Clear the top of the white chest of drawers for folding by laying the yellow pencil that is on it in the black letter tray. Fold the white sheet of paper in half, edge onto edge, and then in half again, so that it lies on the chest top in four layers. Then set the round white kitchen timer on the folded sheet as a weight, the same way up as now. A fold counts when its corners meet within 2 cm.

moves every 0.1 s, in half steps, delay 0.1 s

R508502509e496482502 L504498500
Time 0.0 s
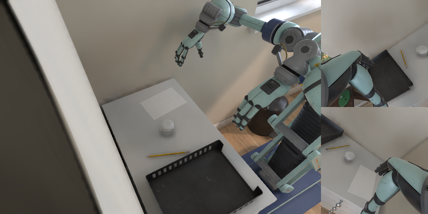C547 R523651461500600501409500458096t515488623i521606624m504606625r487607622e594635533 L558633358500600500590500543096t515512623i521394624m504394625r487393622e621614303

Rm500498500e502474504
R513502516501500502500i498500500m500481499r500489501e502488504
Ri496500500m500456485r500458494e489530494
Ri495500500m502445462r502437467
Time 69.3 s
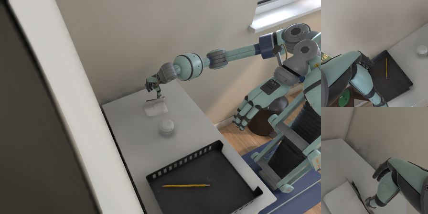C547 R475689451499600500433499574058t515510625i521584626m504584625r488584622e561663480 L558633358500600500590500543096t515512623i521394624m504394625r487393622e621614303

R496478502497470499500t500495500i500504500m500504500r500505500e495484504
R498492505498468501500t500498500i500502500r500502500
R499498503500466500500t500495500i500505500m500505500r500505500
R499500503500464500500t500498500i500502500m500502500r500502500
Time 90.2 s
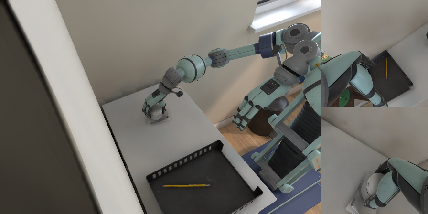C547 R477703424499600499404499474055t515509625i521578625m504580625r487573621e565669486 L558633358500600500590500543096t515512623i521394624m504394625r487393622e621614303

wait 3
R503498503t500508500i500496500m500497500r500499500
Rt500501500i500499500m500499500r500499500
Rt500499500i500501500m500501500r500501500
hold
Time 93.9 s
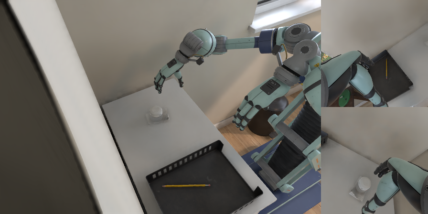C547 R497664429499600499403499474088t515495625i521598625m504598626r487599622e565656496 L558633358500600500590500543096t515512623i521394624m504394625r487393622e621614303

hold
hold
hold
hold
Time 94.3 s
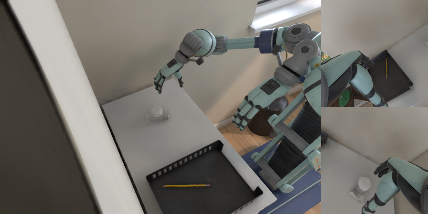C547 R497664429499600499404499474088t515495625i521598625m504598626r487599622e565656496 L558633358500600500590500543096t515512623i521394624m504394625r487393622e621614303

hold
hold
hold
hold
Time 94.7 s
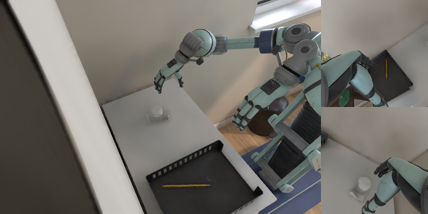C547 R497664428499600499404499474088t515495625i521598625m504598626r487599622e565656496 L558633358500600500590500543096t515512623i521394624m504394625r487393622e621614303

done
